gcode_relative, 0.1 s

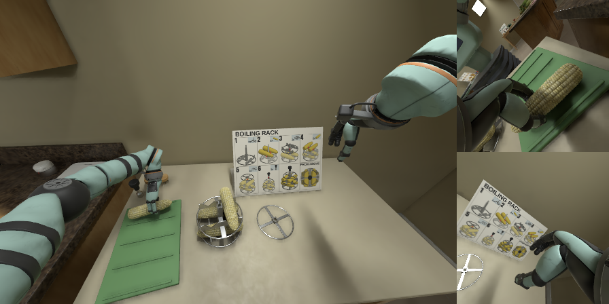R 398 -300 1232, 0 0 -100, 94 -34 0, 52, tips 13 7 104, 18 72 105, 3 71 105. L 503 246 905, 0 0 -100, 99 13 0, 31, tips 13 -20 104, 19 -65 105, 5 -63 105. Base. Camera 119 -8 1446, 80 -7 -60, -8 -100 1

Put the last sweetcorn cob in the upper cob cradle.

T1 G91 G1 X0.0 Y0.0 Z0.0 A0.0 B0.0 C0.0 S52.4
T2 G91 G1 X-1.0 Y-1.8 Z19.9 A0.0 B-0.1 C-0.8 S16.3
